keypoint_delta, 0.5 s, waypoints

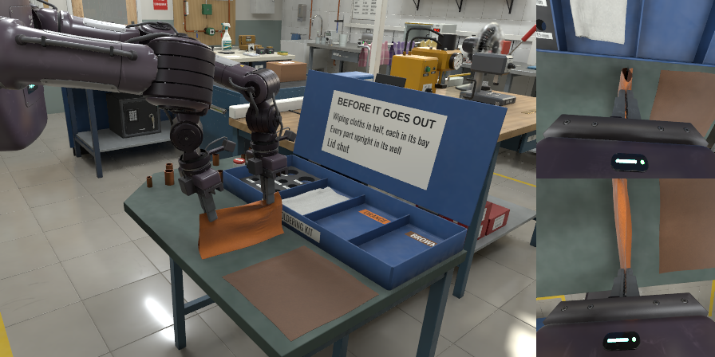R -119 459 900, 21 97 9, 60 -6 -80, 2. L 15 458 1001, 9 100 -1, 60 -6 -79, 2. Base. Camera 562, 1 37 93, 100 -3 0

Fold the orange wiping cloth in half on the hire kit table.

R482517523512499487506498494 L482517524505499494511500487 B500500500
